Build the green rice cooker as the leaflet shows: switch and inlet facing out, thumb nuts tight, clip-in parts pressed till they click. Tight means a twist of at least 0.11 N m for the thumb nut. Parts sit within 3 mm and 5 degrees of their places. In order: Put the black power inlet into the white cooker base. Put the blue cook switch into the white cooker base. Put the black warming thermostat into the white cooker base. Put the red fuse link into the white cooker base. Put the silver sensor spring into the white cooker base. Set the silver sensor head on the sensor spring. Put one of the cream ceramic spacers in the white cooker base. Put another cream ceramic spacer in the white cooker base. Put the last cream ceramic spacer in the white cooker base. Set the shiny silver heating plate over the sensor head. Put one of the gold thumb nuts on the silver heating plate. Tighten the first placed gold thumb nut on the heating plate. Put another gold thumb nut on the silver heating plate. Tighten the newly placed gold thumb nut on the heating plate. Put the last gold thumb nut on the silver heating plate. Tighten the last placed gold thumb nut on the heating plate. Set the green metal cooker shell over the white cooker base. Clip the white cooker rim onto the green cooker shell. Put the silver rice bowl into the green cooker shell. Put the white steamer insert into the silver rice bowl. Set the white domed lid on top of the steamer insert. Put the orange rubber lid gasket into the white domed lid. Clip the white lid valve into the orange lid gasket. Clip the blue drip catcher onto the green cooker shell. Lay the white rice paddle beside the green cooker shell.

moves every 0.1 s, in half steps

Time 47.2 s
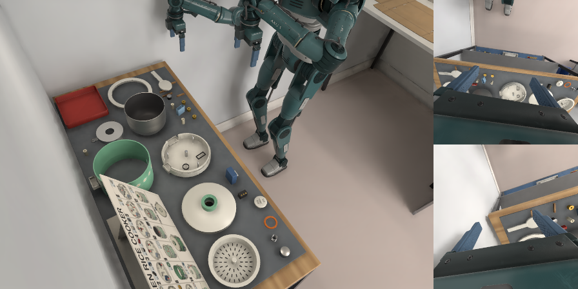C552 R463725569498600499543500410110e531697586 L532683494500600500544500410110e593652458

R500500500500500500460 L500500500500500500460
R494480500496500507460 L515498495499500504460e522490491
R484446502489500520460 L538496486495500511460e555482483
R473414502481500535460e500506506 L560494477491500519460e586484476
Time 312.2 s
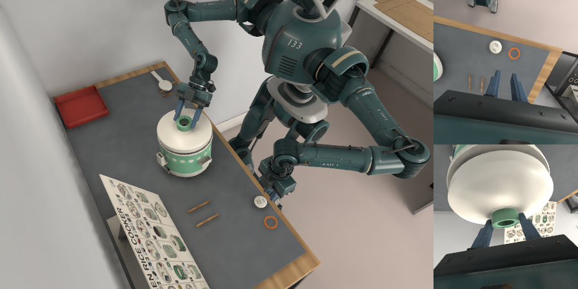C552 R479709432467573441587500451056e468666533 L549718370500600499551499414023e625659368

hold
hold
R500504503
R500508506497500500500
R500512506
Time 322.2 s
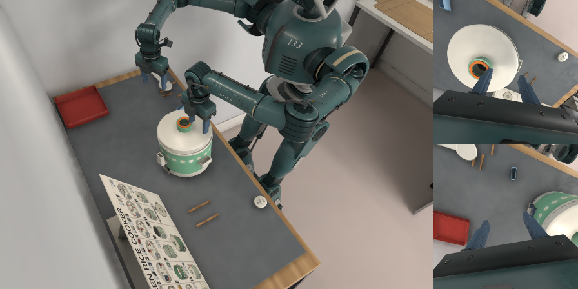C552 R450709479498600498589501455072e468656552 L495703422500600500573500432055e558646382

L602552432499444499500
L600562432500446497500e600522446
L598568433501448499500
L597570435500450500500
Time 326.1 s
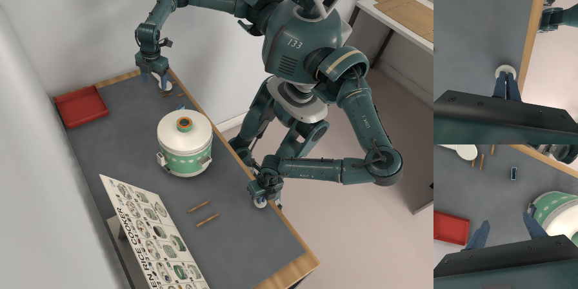C552 R450709479498600498589501455072e468656552 L550755384501600500592499538005e614666366

L499478501500502500500
L492456506500504500500
L475438518500512500500
L454430528500522500500e462474494
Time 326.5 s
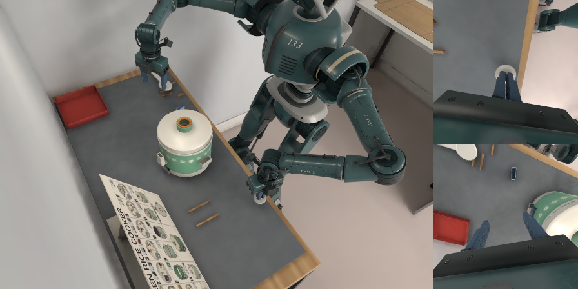C552 R450708479498600498589501455072e468656552 L548747386501600500594499535005e614664365

L433424542500534500500
L421422552500540500500
L417420559500542500500
L416420561500542500500
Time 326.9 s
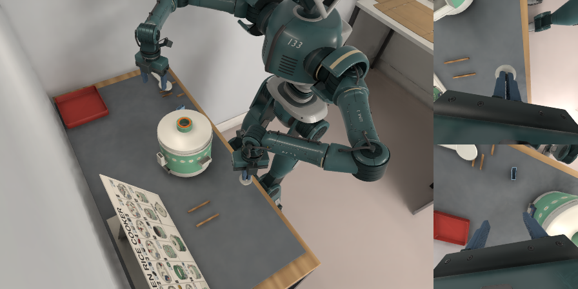C552 R449709479498600498589501455072e468656552 L533731396501600500600500509005e598658365

L416420561500544500500
L416422561500544500500e402460526
L414420559500542500500e408456531
L416420558500542500500e408462540
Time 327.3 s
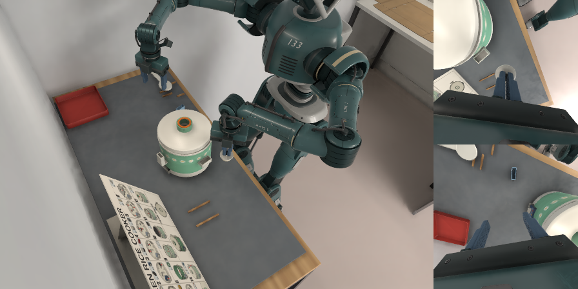C552 R450709479498600498589501455072e468656552 L515714408501600499597499477005e578650370

L411424560500544500500e410466547
L410432561501546501500e410470555
L406442565501548501500
L406452565500548500500
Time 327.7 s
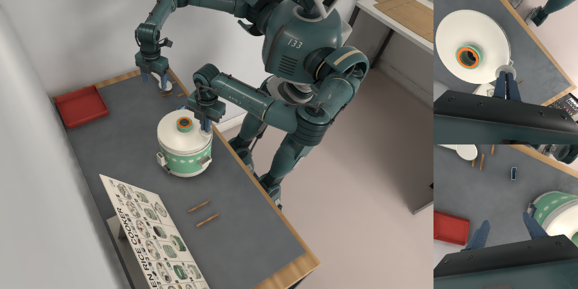C552 R450709479498600498589501455072e468656552 L496699421501600500585499447005e559644382

L413472561500544500500
L427492552500538503500
L452516534500526503500
L474530516499512501500
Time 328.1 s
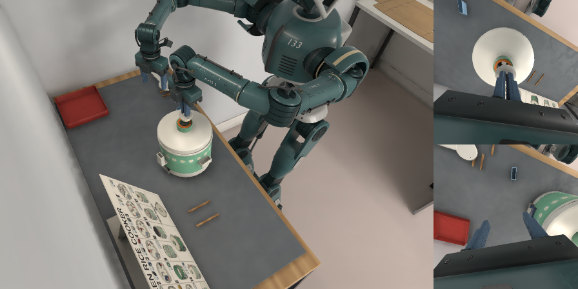C552 R449709479498600498589501455072e468656552 L481697433501600500567499426005e545645395

L490526505500504500500
hold
hold
hold
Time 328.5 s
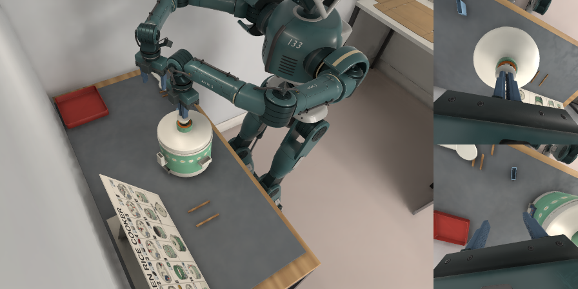C552 R450709479498600498589501455072e468656552 L479700433501600500566499425005e544647396

hold
hold
L501504496
L503508494
hold
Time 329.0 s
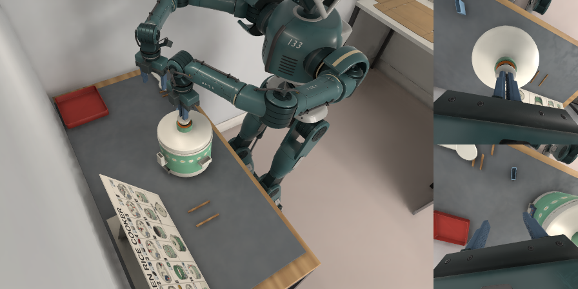C552 R450709479498600498589501455072e468656552 L480701432501600500566499425005e544647395

hold
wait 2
L499502501
L499510501e499500501
L500516500e501500499
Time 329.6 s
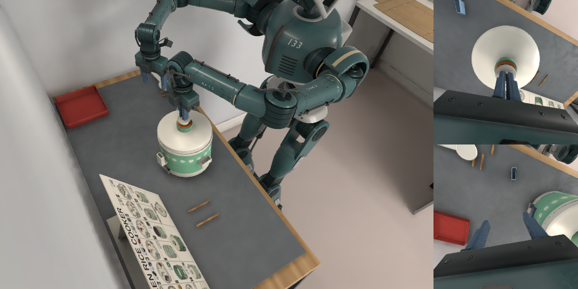C552 R450709479498600498589501455072e468656552 L480702433501600499566499425005e544647395

L500512500
hold
hold
hold
L500508500
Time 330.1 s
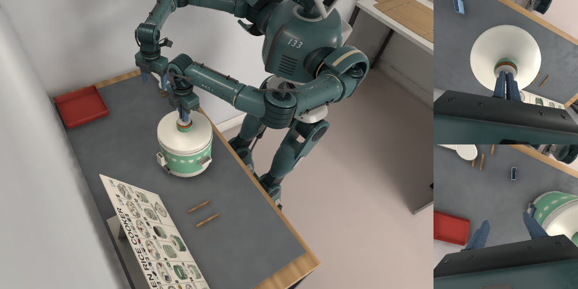C552 R450709479498600498589501455072e468656552 L480703433501600500566499425005e544647395

L500516500
L500518500
L500510500
L500508500
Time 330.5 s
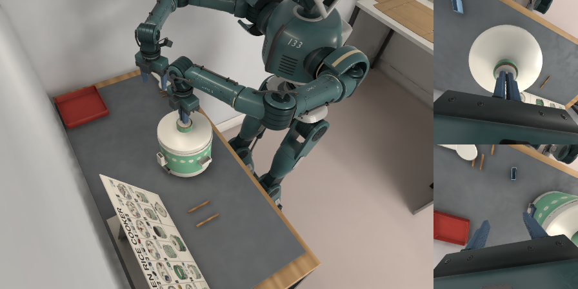C552 R450708479498600498589501455072e468656552 L480706433500600499566499425005e544649395

hold
L499508499500500500500
hold
L499500499
L499492499
L499490499
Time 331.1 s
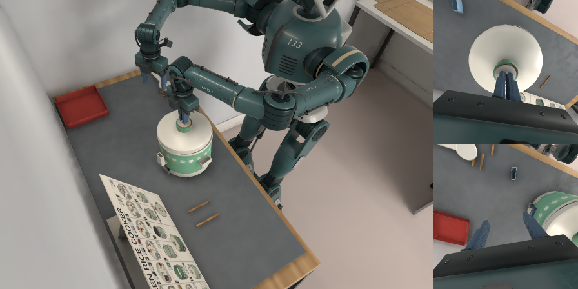C552 R449709479498600498589501455072e468656553 L480706433500600499566499425005e544649395

hold
L501496501
hold
hold
L501500499
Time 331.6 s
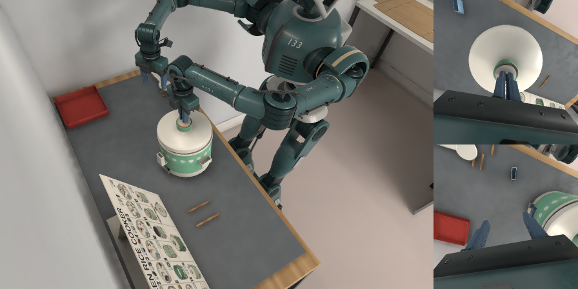C552 R449709479498600498589501455072e468656552 L480705433500600500566499425005e544648395

L503502500
L503506500
L501506501
L500504500
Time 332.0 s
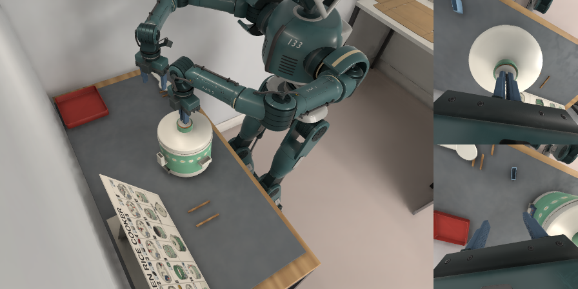C552 R449709479498600498589501455072e468656552 L480706433500600500566499425005e545649394

hold
hold
R500500500501500499483 L500500500500500500515
L500500500500500500510
hold
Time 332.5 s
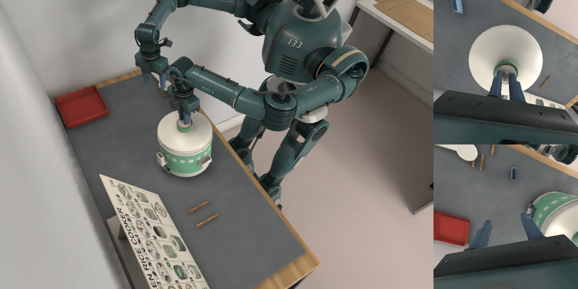C552 R450709479499600498589500455058e468656552 L480706433500600500566499425015e544649394

hold
R503508503500512500500 L501488499
R512520508500530500500 L506470497
R520532513500550500500 L519460482
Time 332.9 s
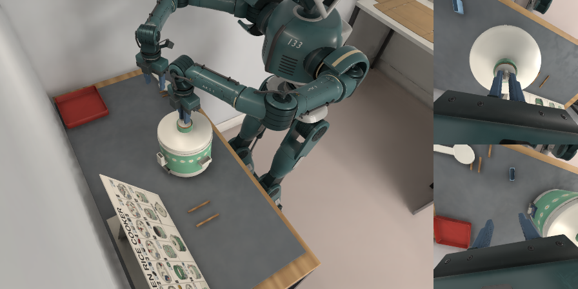C552 R450710480499600499585500447055e469657553 L480703432500600500566500425015e545648394

R526540516500564500500 L544466462
R529546519500570500500e505514524 L567478440e565484440
R529548519500572500500e505512524 L584492425e585490429
R529548519500574500500 L592500419e598500427
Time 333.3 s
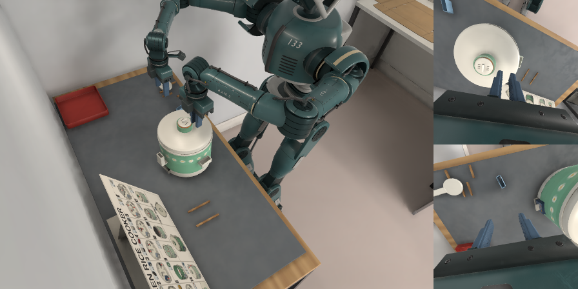C552 R456720484498600499550500413055e469660558 L493698421500600499566500425015e557644383

R530548520500574500500 L595506416e603508434
R530548520500574500500 L595506416e606512443
R530546520499574499500 L594506418e612512451
R530546520499574499500 L592504419e613512461
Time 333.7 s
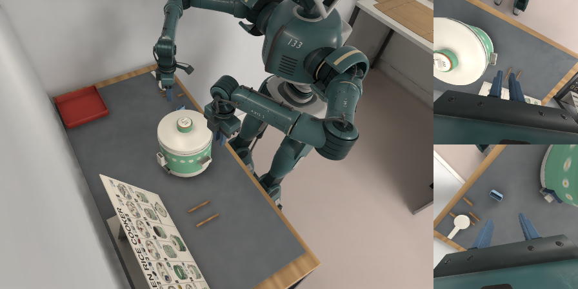C552 R462729488498600500499500400055e470664562 L512699404500600500566500425015e579647370

R530546520500574500500 L594504418e615516471
R529546519501572499500 L594506418e614516481
R527548517501570499500 L592506416
R523552516500560500500 L589504419
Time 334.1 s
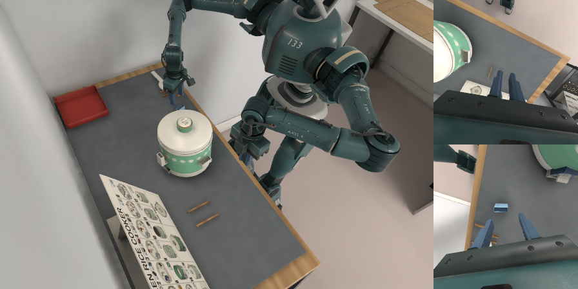C552 R468739492499600501449501414055e472668565 L531700386500600500566500425015e604650366

R517558511500544500500 L587502425
R510548507500526500500 L576502437
R504524504500512500500 L562502446
R500506500 L543502463
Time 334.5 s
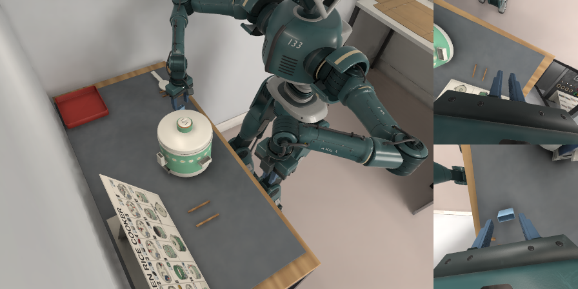C552 R471748493499600502432501427055e473673566 L546700374500600500566500425015e622655367

R500500500 L521502484
hold
hold
hold
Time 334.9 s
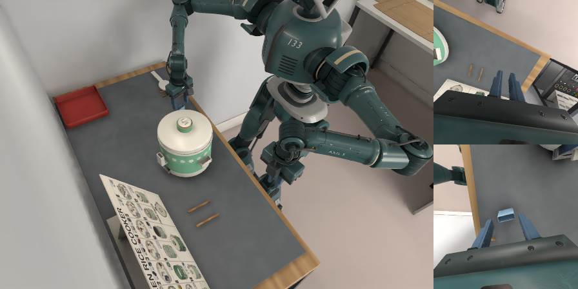C552 R471748493499600502431501427055e473673566 L550701370500600500566500425015e624656368

R497510500500496500500
R496522502500492500500
R496526502 L499500499
R497524500
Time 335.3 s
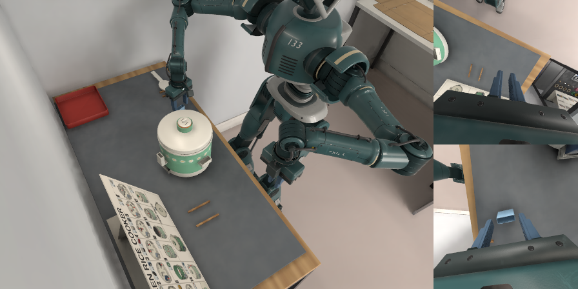C552 R470752494499600502434501425055e473674565 L550701370500600500566499425015e624655368

R500522500
R501520501
R500512500
hold
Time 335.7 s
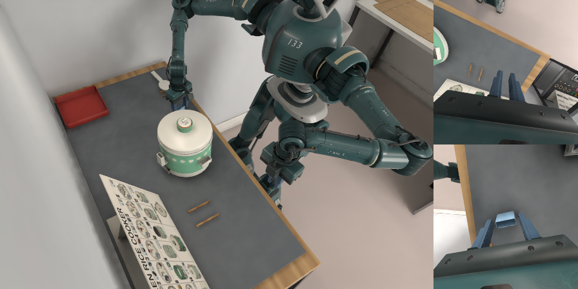C552 R470756494499600502434501425055e473676565 L550701370500600500566499425015e624655368

hold
hold
R500500500500500500460
R500500500500500500460
R500500500500500500460
